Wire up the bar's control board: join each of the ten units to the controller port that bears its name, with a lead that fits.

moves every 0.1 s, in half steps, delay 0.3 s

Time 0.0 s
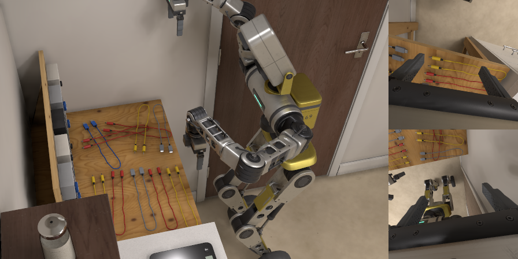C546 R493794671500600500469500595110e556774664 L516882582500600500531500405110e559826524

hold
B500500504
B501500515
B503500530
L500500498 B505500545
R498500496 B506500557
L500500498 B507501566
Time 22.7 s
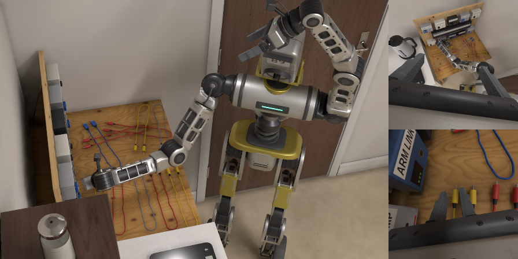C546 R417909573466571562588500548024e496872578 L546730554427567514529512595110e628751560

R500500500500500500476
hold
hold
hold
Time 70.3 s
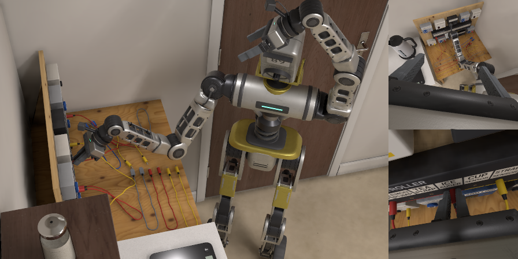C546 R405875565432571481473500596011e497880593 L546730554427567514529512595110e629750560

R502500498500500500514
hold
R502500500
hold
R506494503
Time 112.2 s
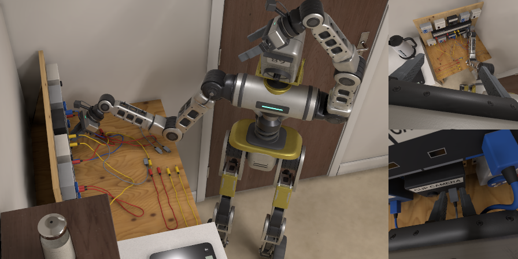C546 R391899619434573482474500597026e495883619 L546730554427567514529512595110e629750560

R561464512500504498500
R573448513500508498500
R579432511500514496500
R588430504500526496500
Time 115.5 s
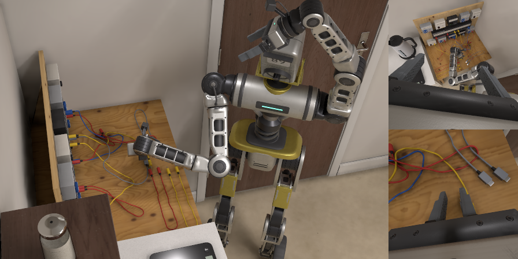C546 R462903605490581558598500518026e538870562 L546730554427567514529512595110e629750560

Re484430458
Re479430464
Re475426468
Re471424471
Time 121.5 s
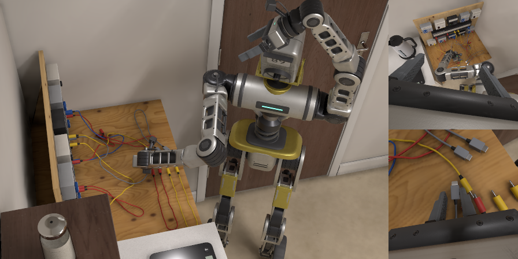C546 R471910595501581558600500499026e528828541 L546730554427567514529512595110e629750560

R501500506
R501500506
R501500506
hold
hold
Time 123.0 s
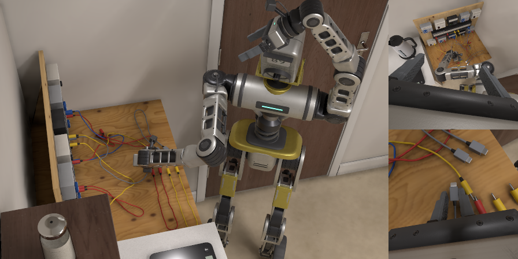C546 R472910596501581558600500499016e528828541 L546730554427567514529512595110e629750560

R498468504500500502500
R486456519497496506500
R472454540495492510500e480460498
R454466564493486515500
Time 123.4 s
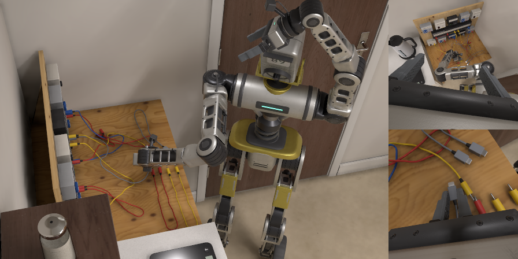C546 R471907597500581558600500499016e529826541 L546730554427567514529512595110e629750560

R440480581492480519500
R437484579500468518500
R442482567511456515500e463508509
R447480553517450514500e502556502
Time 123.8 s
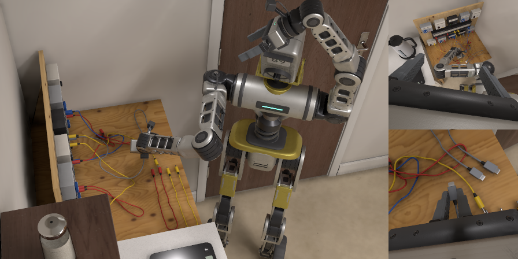C546 R462900609486584553599511509016e520818542 L546730554427567514529512595110e629750560

R450476546521448514500e532600503
R452476538521446516500e547626512
R455478532521446516500
R457478526520448518500
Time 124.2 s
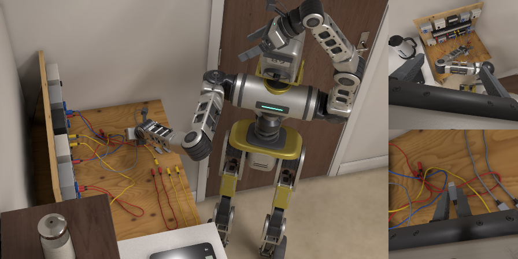C546 R452896620464577553591518537016e516822542 L546730554427567514529512595110e629751560

R460478522518448520500
R460476522514446519500
R458474522512446519500
R454474520509444515500
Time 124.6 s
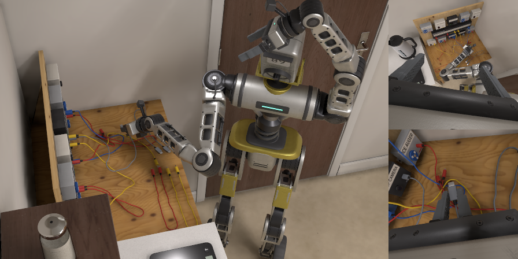C546 R443891627436563544568519571016e526850548 L546730554427567514529512595110e629750560

R452472518507442513500
R447468511508440505500
R442464503507440495500e421552639
R439462490510446477500
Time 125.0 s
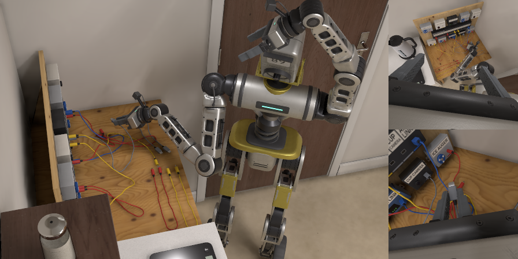C546 R432885632415551515527517595016e528882576 L546730554427567514529512595110e629750560

R438464478515454463500
R432466470520462456500
R425472465522468456500
R425484469519478468500
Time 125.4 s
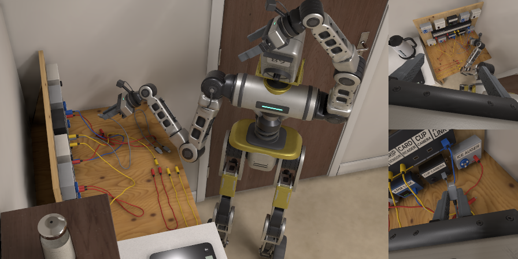C546 R420878630423562486489509599016e507887602 L546730554427567514529512595110e629751560

R430498475510490483500
R445506483
R463508489500500500500
R480504494
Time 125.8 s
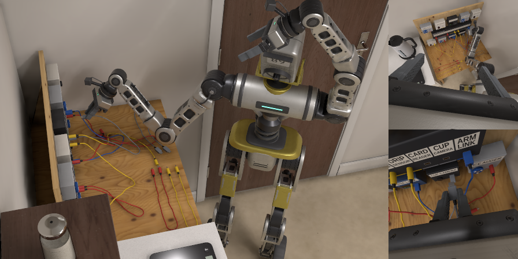C546 R406874624443580484474500596016e489879612 L546730554427567514529512595110e629750560

R492502497
hold
hold
R484500497500500502500
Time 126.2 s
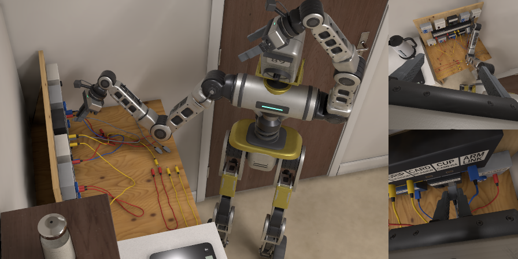C546 R399875622444581484473500596016e484875613 L546730554427567514529512595110e629750560

R470500493
R472498495
R482498496
R486498495
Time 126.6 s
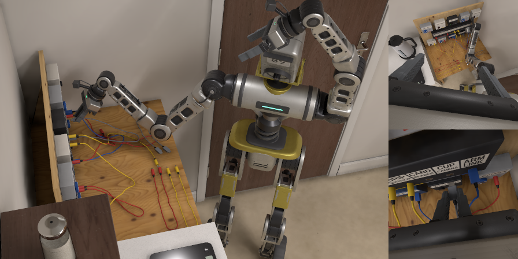C546 R397875621443581484473500596016e484875613 L546730554427567514529512595110e629750560

R486500495
hold
hold
hold
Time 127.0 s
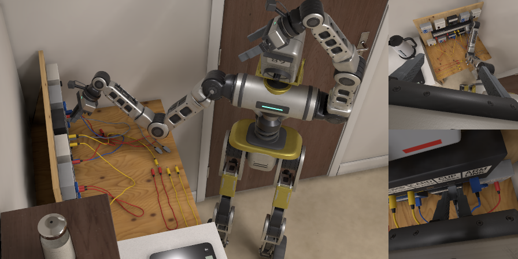C546 R393875620444581484473500596016e481873613 L546730554427567514529512595110e629750560

hold
R490500497
R486500497
R480500494
R472500493
hold
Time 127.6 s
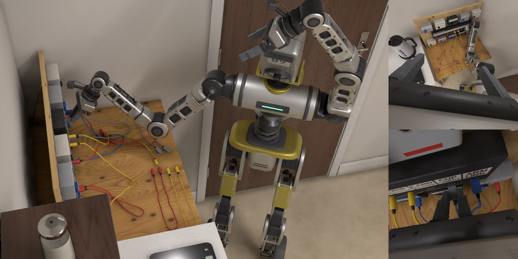C546 R393875620444581484473500596016e480872613 L546730554427566514529512595110e629750560

hold
R490500499
R498500500
R502500502
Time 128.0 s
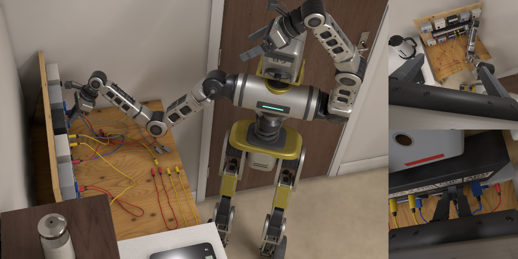C546 R392875620445582485473500596016e479871613 L547730554426566514529512595110e629751560

hold
R500500500
hold
R500500500500500500510
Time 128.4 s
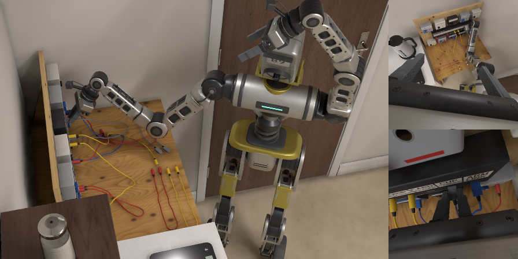C546 R392875620443581484473500596016e480872613 L546730554427567514529512595110e629750560

hold
hold
hold
R502498500
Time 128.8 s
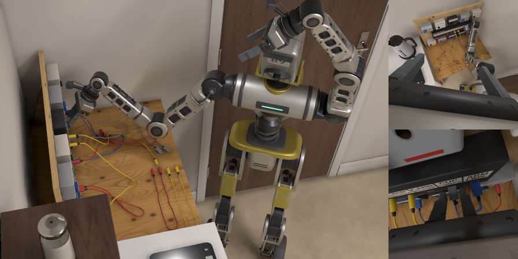C546 R392875620443581484473500596026e480872613 L546730554427567514529512595110e629750560

R514492503500504500500
R528484507500506500500
R545474508500512500500
R561466510500518500500
R577468509500530500500
R586478508500542498500
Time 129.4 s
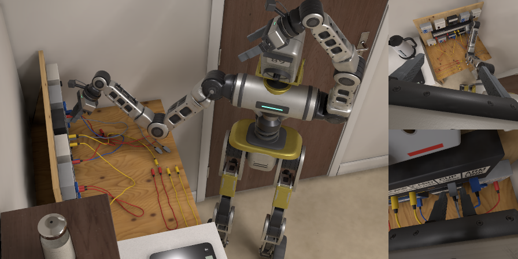C546 R394873621443581486475500597026e481873613 L546730554427567514529512595110e629750560

R582494502498552496500
R571508496498556496500
R559522495498558496500
R551534497499558494500e542512436
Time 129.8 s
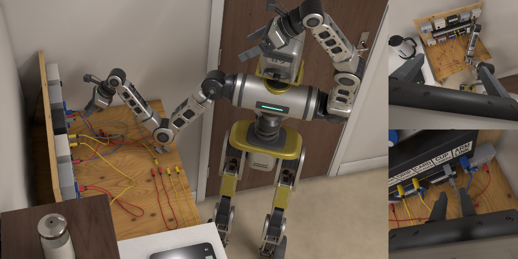C546 R410867623441581498496500600026e487878609 L546730554427567514529512595110e629751560

R540552504497558490500e541498407
R528566507493554487500e533484401
R513572511491544487500e518476417
R501568514491532487500e505478448
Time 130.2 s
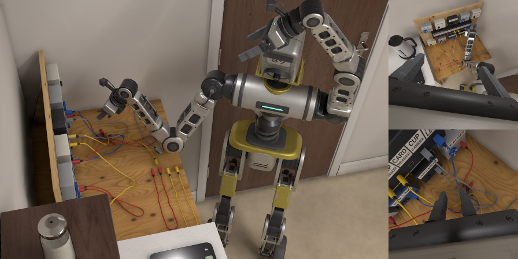C546 R423871622447582521537501593026e496882600 L546730554427567514529512595110e629750560

R497552512493522489500
R497534506497514494500
R500516504498506498500
hold
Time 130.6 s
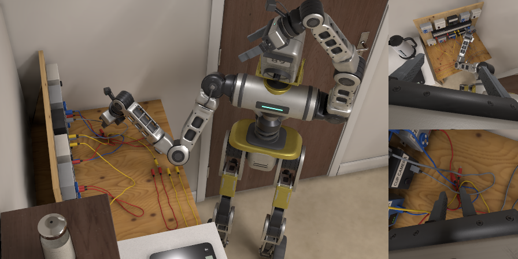C546 R427885624464588530566501576026e501878584 L546730554427567514529512595110e629750560

R500500500
hold
hold
hold
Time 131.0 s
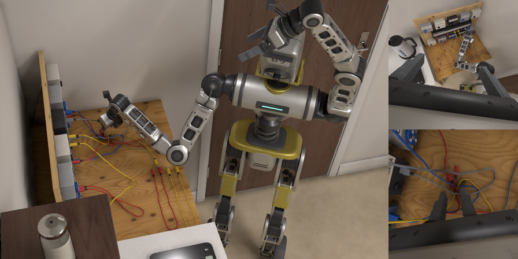C546 R426890625468590531570501571026e500877583 L546730554427567514529512595110e629750560

R495506506500496500481
R491514511502492500500
R488522519502488500500
R484528523502484502500
R477534528502480502500
R473538532502478502500
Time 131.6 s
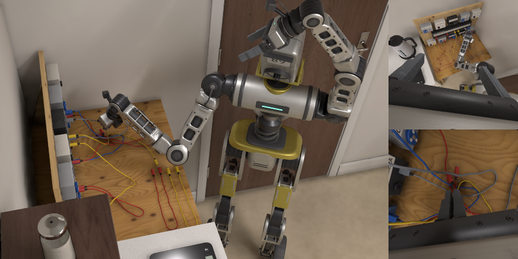C546 R425891626467590530568500573004e500878584 L546730554427567514529512595110e629750560

R467534533502480502500
R461528533502484502500
R461520527500488502500
R468512521500490500500
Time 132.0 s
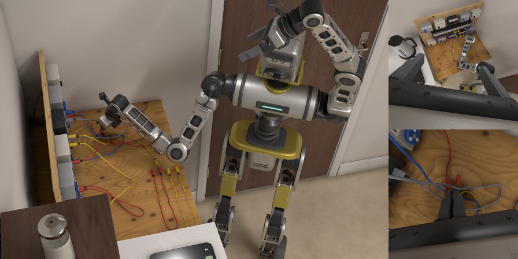C546 R421898632463589526557500582004e500881590 L546730554427567514529512595110e629750560

R477506514500494500500
R485506509
R492502503500498502500
hold
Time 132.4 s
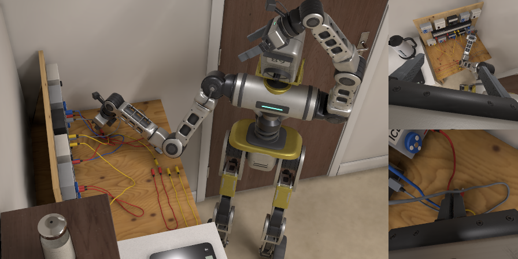C546 R413903638460589523549500587004e496881596 L546730554427567514529512595110e629750560

R502500500500500500500
hold
R500502500
R500510498500498500500
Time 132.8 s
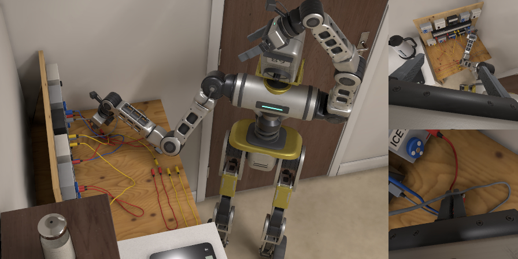C546 R411904639459588522547500588004e495880598 L546730554427567514529512595110e629750560

R500518498500496500500
R502520498
R500516498
R498512496
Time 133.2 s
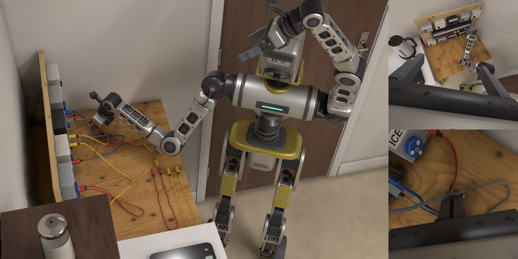C546 R411905639459588522547500588004e496881598 L546730554427567514529512595110e629750560

R497510492
R493506487
R493502485
R493500487
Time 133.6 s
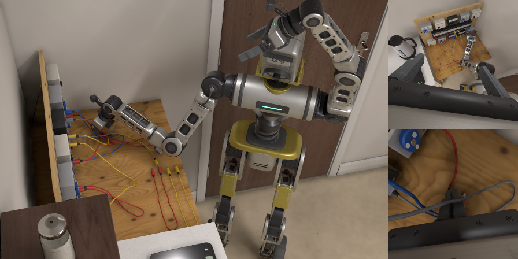C546 R411908638459588522546500589004e496881598 L546730554427567514529512595110e629750560

R493500487
hold
hold
R500500500
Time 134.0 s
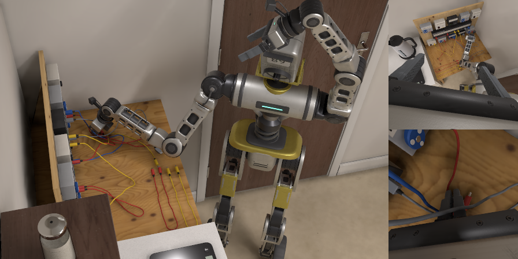C546 R410909636459588522546500589004e496881597 L546730554427567514529512595110e629750560

hold
R500500500500500500516
hold
hold
hold
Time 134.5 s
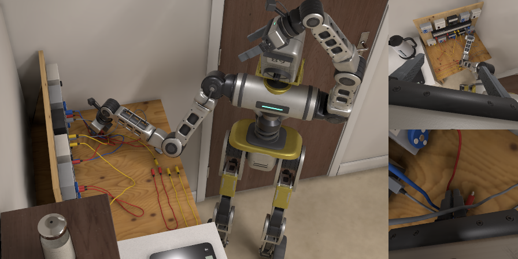C546 R409909635459588522546500589004e496881596 L546730554427567514529512595110e629750560

hold
R504502498
R510504497500498500500
R517506493
R521504492
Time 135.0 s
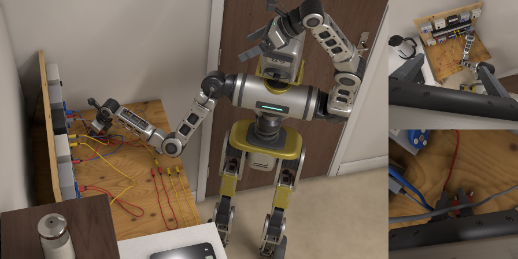C546 R409909635459588522546500589020e496881596 L546730554427567514529512595110e629750560

R519502492
R517502492
R511500495
hold
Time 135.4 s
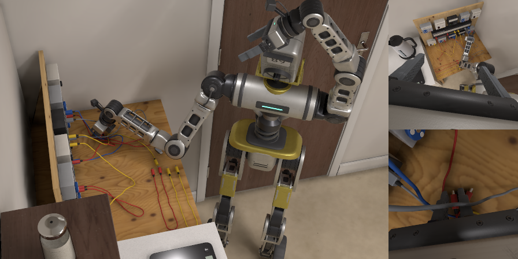C546 R413910633458588521545500589020e500882595 L546730554427567514529512595110e629750560

hold
hold
hold
hold
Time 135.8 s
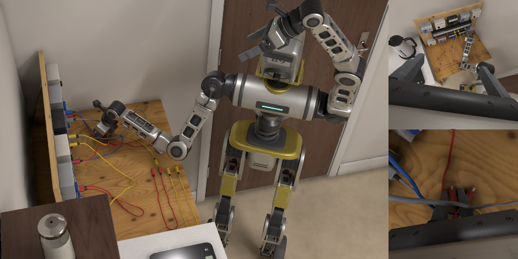C546 R415909633458588521545500589020e501883594 L546730554427567514529512595110e629750560

R502500496
R505500492
R505500494
hold
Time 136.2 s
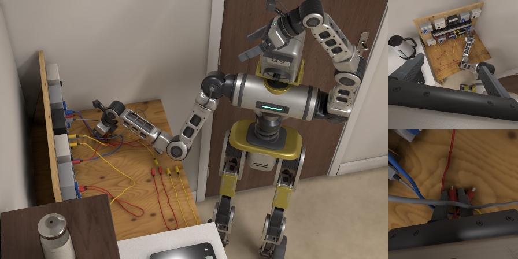C546 R415909633458588522545500589020e501883594 L546730554427567514529512595110e629750560

R502500500
hold
hold
hold
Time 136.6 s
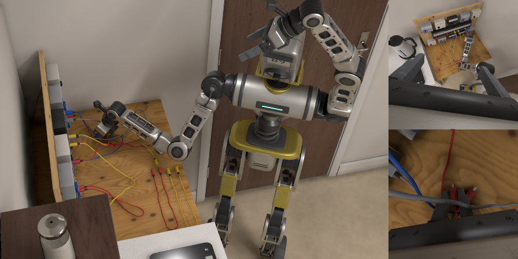C546 R416909632458588521545500589020e502883593 L546730554427567514529512595110e629750560

R500500500500500500480
hold
hold
hold
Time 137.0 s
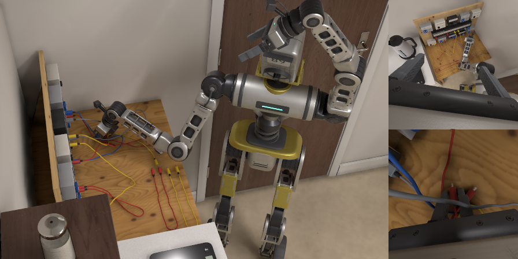C546 R416909632458588521545500589015e502883593 L546730554427567514529512595110e629750560

R500498500
R502486498
R507468495
R517448490502498502500
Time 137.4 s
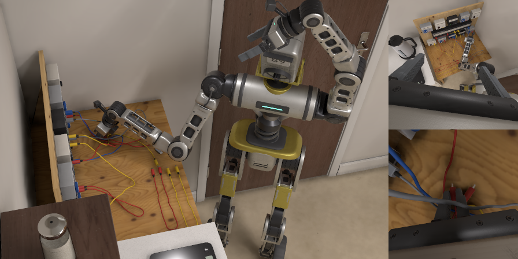C546 R416909632458588521545500589012e502883593 L546730554427567514529512595110e629750560

R530432485502496502500
R549424474502488504500
R563422466501482506500
R563428446503474508500
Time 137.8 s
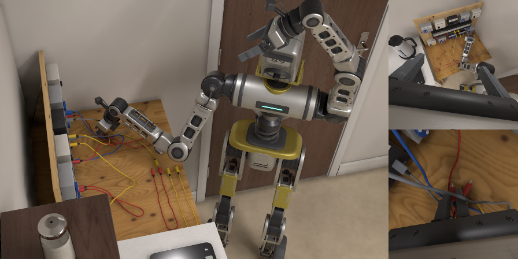C546 R419899630457588522544500590012e502882591 L546730554427567514529512595110e629750560

R553434427503470508500
R542444411503466508500
R531450400503464510500
R522456394501464510500
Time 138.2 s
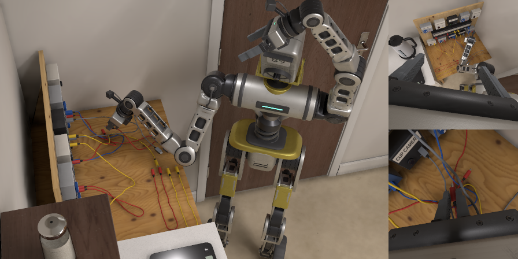C546 R432883619448584515528500596012e510883587 L546730554427567514529512595110e629750560

R516462391499464510500
R504470388499466510500
R494478385499468508500
R480490386499472508500
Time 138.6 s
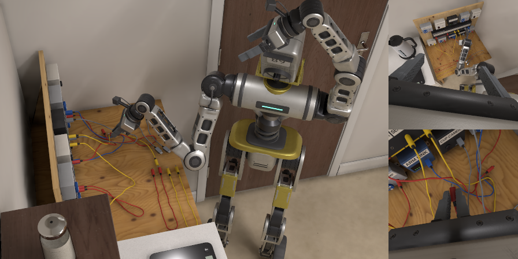C546 R437875600441581504506499600012e516883583 L546730554427567514529512595110e629750560

R470500391499476508500
R455510397497480506500
R444514407498484504500
R436516430498490504500
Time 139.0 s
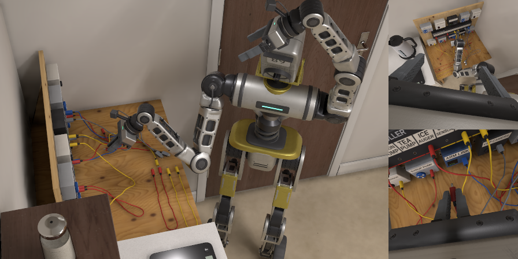C546 R434871573436576489482499598012e519880576 L546730554427567514529512595110e629750560

R436514456
R448512479498498502500
R463508491
R480504498
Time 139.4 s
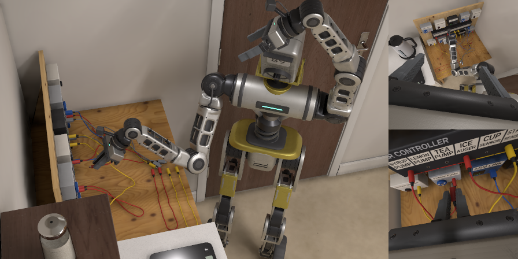C546 R421874558436575483474499597012e513877573 L546730554427567514529512595110e629750560

hold
hold
hold
R486500497502500496500
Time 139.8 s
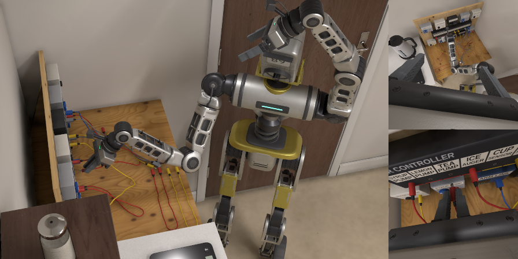C546 R416875556436575482473500596012e510876573 L546730554427567514529512595110e629750560

R474498496503500492500
R472498495
R480500496
R484500495
R482498494
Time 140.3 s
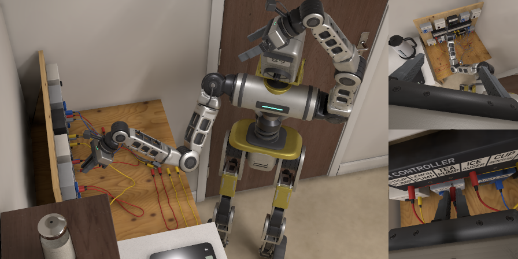C546 R414875556438576483473499596012e507874573 L546730554427567514529512595110e629750560

R476500494
R472500493
R476500494
R484500497
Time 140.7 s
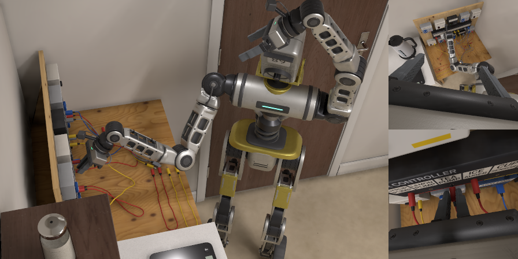C546 R410875555439577483473500596012e504872572 L546730554427566514529512595110e629750560

R492500499
R500500502
R504500502
hold
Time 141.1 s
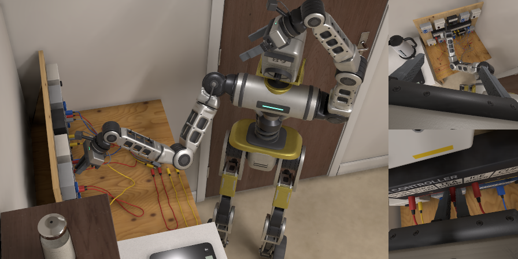C546 R409875555440578484473500596012e502871572 L547730555426566514529512595110e629750560

hold
R502500502500500500512
hold
hold
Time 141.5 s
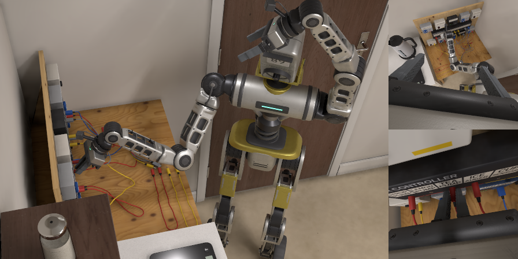C546 R409875555438577483473500596012e503872573 L546730554427567514529512595110e629750560

hold
R502498500
R514488501500498500500
R528476505500494502500
R545462510500490504500
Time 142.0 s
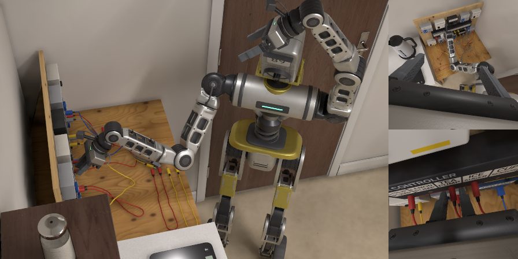C546 R409875555438577483473500596024e503872573 L546730554427567514529512595110e629750560

R559450515497486506500
R576442521497478508500
R588444526495468510500
R592468527493456511500
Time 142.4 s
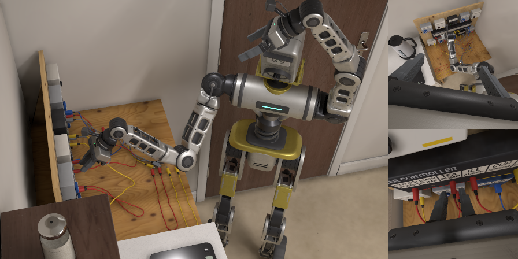C546 R415871556438576480469499595024e506873572 L546730554427567514529512595110e629750560

R586498528491446513500
R572526527489440515500
R558542525487440513500
R548552524487438511500e522536564
